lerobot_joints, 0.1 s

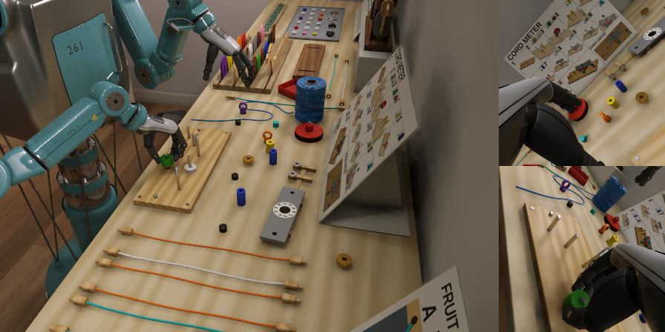R joints 21 31 -50 129 22 -75 17, 343 -59 47, 1 0 -100, 70 71 1, 22, tips 15 27 124, 21 63 125, 4 66 125. L joints 25 -4 -17 132 -10 -115 11, 436 142 181, 0 0 -100, -100 0 0, 96, tips 15 12 123, 21 -106 124, 4 -106 125. Torso joints 325. Base. Camera 813 -808 643, -26 77 -59, 95 31 -1
{"right_j1.pos": 20.5, "right_j2.pos": 31.2, "right_j3.pos": -50.1, "right_j4.pos": 129.3, "right_j5.pos": 21.9, "right_j6.pos": -74.7, "right_j7.pos": 16.9, "right_grip.pos": 23, "right_thumb_x.pos": 15.3, "right_thumb_y.pos": 26.9, "right_thumb_z.pos": 124.2, "right_index_x.pos": 20.9, "right_index_y.pos": 63.0, "right_index_z.pos": 124.6, "right_middle_x.pos": 3.8, "right_middle_y.pos": 65.6, "right_middle_z.pos": 125.3, "left_j1.pos": 24.7, "left_j2.pos": -4.0, "left_j3.pos": -17.0, "left_j4.pos": 132.2, "left_j5.pos": -9.9, "left_j6.pos": -114.9, "left_j7.pos": 10.8, "left_grip.pos": 100, "left_thumb_x.pos": 15.1, "left_thumb_y.pos": 12.0, "left_thumb_z.pos": 123.1, "left_index_x.pos": 21.2, "left_index_y.pos": -105.7, "left_index_z.pos": 124.2, "left_middle_x.pos": 4.1, "left_middle_y.pos": -106.2, "left_middle_z.pos": 125.3, "t1.pos": 324.8, "forward.pos": 0.0, "left.pos": 0.0, "turn_left.pos": 0.0}

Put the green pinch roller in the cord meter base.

{"right_j1.pos": 20.6, "right_j2.pos": 31.2, "right_j3.pos": -50.1, "right_j4.pos": 129.2, "right_j5.pos": 22.0, "right_j6.pos": -74.6, "right_j7.pos": 16.9, "right_grip.pos": 16, "right_thumb_x.pos": 15.4, "right_thumb_y.pos": 29.5, "right_thumb_z.pos": 123.3, "right_index_x.pos": 20.8, "right_index_y.pos": 62.1, "right_index_z.pos": 124.1, "right_middle_x.pos": 3.7, "right_middle_y.pos": 65.0, "right_middle_z.pos": 124.7, "left_j1.pos": 24.7, "left_j2.pos": -4.0, "left_j3.pos": -17.0, "left_j4.pos": 132.1, "left_j5.pos": -9.9, "left_j6.pos": -114.9, "left_j7.pos": 10.8, "left_grip.pos": 100, "left_thumb_x.pos": 15.1, "left_thumb_y.pos": 12.0, "left_thumb_z.pos": 123.1, "left_index_x.pos": 21.2, "left_index_y.pos": -105.7, "left_index_z.pos": 124.2, "left_middle_x.pos": 4.1, "left_middle_y.pos": -106.2, "left_middle_z.pos": 125.3, "t1.pos": 324.8, "forward.pos": 0.1, "left.pos": 0.0, "turn_left.pos": 0.0}
